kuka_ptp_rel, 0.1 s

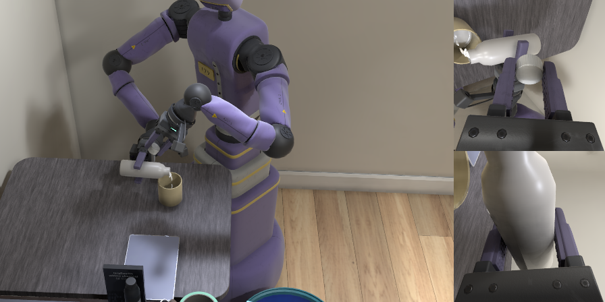R joints 79 18 -118 99 136 62 31, 435 81 104, 81 58 0, -2 2 100, 41. L joints 71 53 -41 117 75 -88 -83, 418 138 219, 46 -34 -82, 54 -62 57, 25. Torso joints 268. Camera 1087 1039 1211, -53 -52 -67, -72 69 3

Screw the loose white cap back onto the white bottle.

R: GRIP(31.6)
L: GRIP(0.0)
